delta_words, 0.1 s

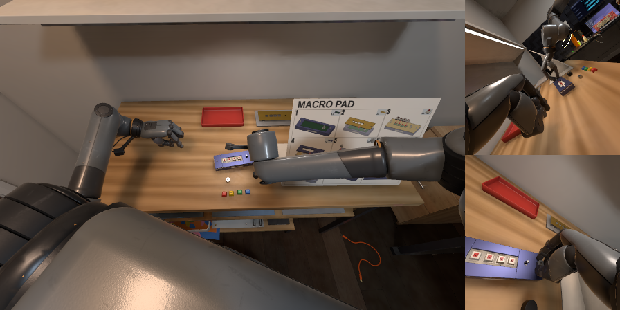R 85 555 380, 0 100 0, 24 0 97, 7, tips 17 34 124, 25 60 125, 6 55 124, -13 40 61. L -195 530 406, 53 85 6, -84 53 -9, 0, tips 23 -44 81, 23 -47 124, 6 -44 75, -13 -41 67. Head 22 56. Camera 596, 0 83 56, 100 0 0

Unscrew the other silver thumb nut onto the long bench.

R right 1 down 1 near 1 ccw 13 close 7t501509498i499494498m500496498r500501497 L right 0t500500500i500501500m500500501r500500500
